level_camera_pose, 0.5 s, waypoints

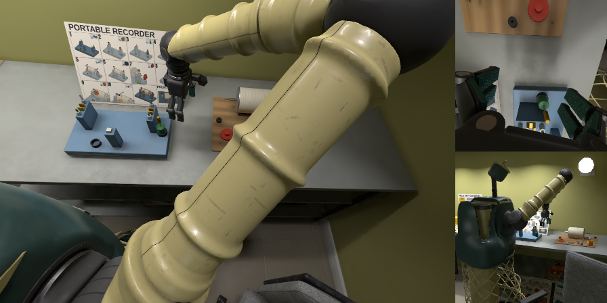R -96 594 523, 0 100 0, -23 0 -97, 112. Base. Camera 752, 10 86 50, 99 -11 0
R476649381500600500477500403112 B500500500

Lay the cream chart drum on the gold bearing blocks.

R521652403500600500491500400112
